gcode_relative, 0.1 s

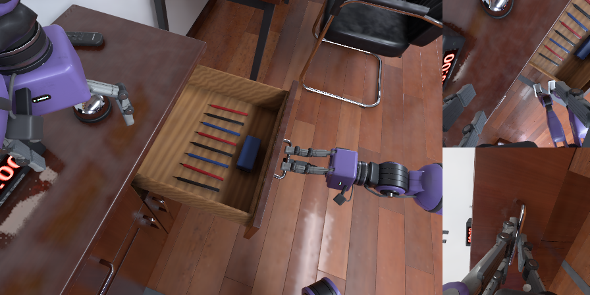R 518 -132 54, 67 69 -26, -18 -19 -97, 9. L 617 293 325, 0 0 -100, 0 -100 0, 128. Camera 341 206 682, 41 -25 -88, -43 -90 6

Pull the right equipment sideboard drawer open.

T1 G91 G1 X0.0 Y0.0 Z0.0 A0.0 B0.0 C0.0 S0.5
